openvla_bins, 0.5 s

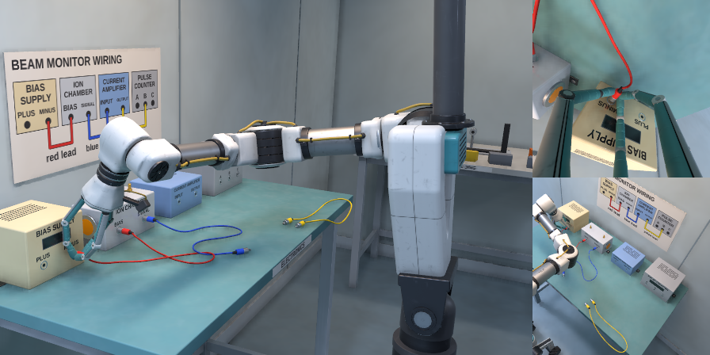R -399 166 1210, -44 81 39, -38 22 -90, 5, tips 0 -19 198, 0 1 198, -6 1 201. Base. Camera 525, 4 -97 -26

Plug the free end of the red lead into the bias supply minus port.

124 126 130 128 128 128 98 128 134 124 122 124 121 134 125 121 128 128 128
